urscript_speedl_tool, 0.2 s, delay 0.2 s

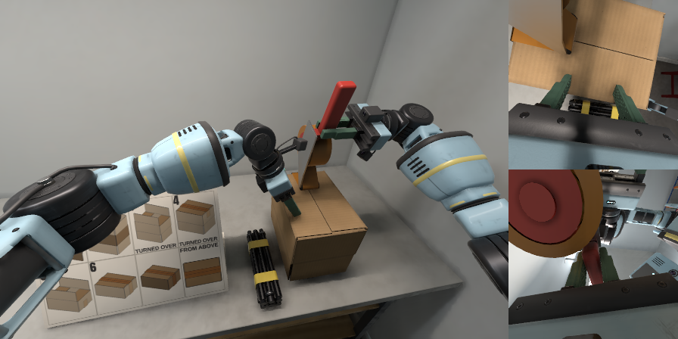R 157 173 414, -99 0 -15, 14 32 -94, 22. L 96 355 379, 47 88 9, 14 3 -99, 70. Base. Head 0 34. Camera 1360, 0 56 83, 100 0 0

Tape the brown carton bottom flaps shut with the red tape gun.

speedl(in_tool([-0.032, 0.119, 0.004, 0.01, 0.01, -0.27]), a=5) # right
rq_move(254) # right
speedl(in_tool([0.000, 0.000, 0.000, 0.00, 0.00, 0.00]), a=5) # left
rq_move(92) # left
set_base([0.000, 0.000, 0.00])
set_head([0.00, 0.00])
